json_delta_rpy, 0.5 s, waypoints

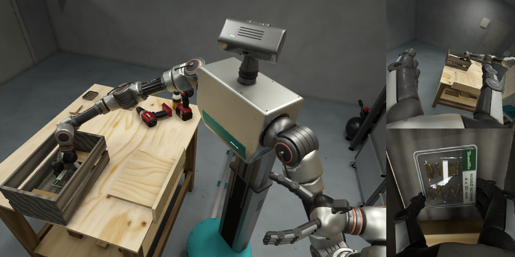R 669 -477 938, 18 16 -97, 68 -73 0, 94, tips 0 -59 145, 23 54 146, 0 53 147, -23 52 147. L 304 383 1472, 67 -74 -7, -70 -66 25, 126, tips 0 76 145, 23 -74 147, 0 -74 147, -23 -74 147. Base. Camera 671 555 1993, -45 -62 -65, -83 56 4

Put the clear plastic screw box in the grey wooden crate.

{"right": {"position": {"x": 0.0, "y": 0.0, "z": 0.1}, "rotation": {"roll": 0.0, "pitch": -0.1, "yaw": 0.0}, "grip": 0.79, "thumb": {"thumb_x": 0.0, "thumb_y": -2.5, "thumb_z": -0.5}, "index": {"index_x": 0.0, "index_y": 2.8, "index_z": -0.1}, "middle": {"middle_x": 0.0, "middle_y": 2.8, "middle_z": -0.1}, "ring": {"ring_x": 0.0, "ring_y": 4.3, "ring_z": -0.1}}}
